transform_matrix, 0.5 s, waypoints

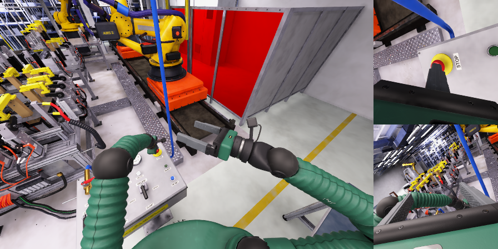R 401 -80 1438, 64 76 -7, 71 -63 -33, 110. L 671 102 1005, 44 -7 -90, -89 14 -44, 0. Camera 116 -17 1746, 71 -13 -69, -18 -98 0
right matrix: 0.296 0.705 0.644 0.401 -0.163 -0.627 0.762 -0.080 0.941 -0.331 -0.071 1.438; gripper: 0.110
left matrix: -0.156 -0.885 0.439 0.671 -0.988 0.141 -0.067 0.102 -0.003 -0.444 -0.896 1.005; gripper: 0.000

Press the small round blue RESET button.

right matrix: 0.294 0.705 0.645 0.399 -0.162 -0.628 0.761 -0.081 0.942 -0.329 -0.070 1.438
left matrix: -0.313 -0.866 0.389 0.542 -0.950 0.287 -0.124 0.046 -0.004 -0.408 -0.913 1.019
